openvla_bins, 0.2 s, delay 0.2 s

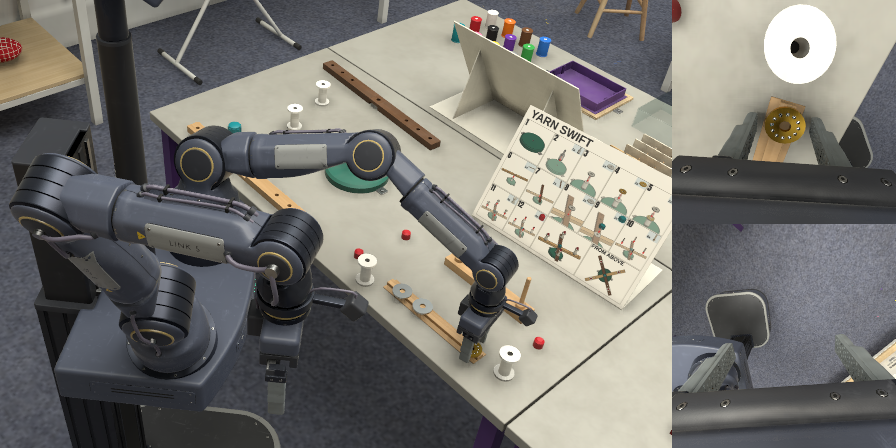R -71 192 1057, -7 75 66, -8 65 -75, 110. L 281 249 1621, -7 75 66, -60 50 -63, 57. Base. Camera 1260, 7 -75 -66

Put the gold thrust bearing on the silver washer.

128 128 128 128 128 128 255 128 128 128 128 128 128 116 128 128 128
